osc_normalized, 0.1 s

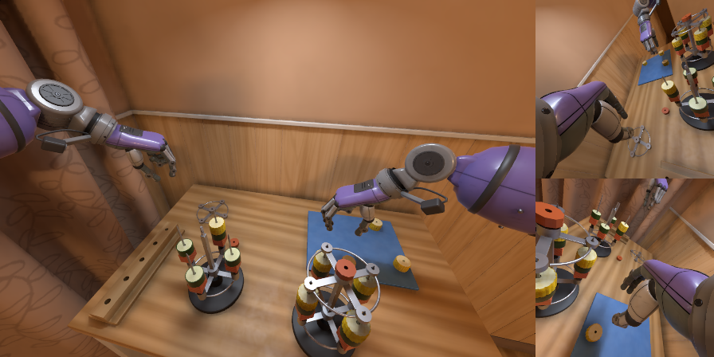R 440 -187 163, 0 0 -100, 35 94 0, 50, tips 15 14 125, 24 79 126, 7 79 125, -10 40 66. L 524 261 261, 13 -10 -99, -36 92 -14, 10, tips 15 -29 124, 15 -65 125, 7 -43 74, -10 -40 66. Base. Camera 116 0 533, 82 0 -57, 0 -100 0

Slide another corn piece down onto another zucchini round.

[-0.011, -0.059, -0.085, 0.006, -0.001, 0.022, -0.04, 0.000, 0.000, 0.000, 0.000, 0.000, 0.000, 0.000, 0.000, 0.000, 0.000, 0.000, 0.000, 0.000, 0.000, 0.000, 0.000, 0.000, 0.000, 0.80, 0.000, 0.000, 0.000, 0.000, 0.000, 0.000, 0.000, 0.000, 0.000, 0.000, 0.000, 0.000, 0.000, 0.000, 0.000]
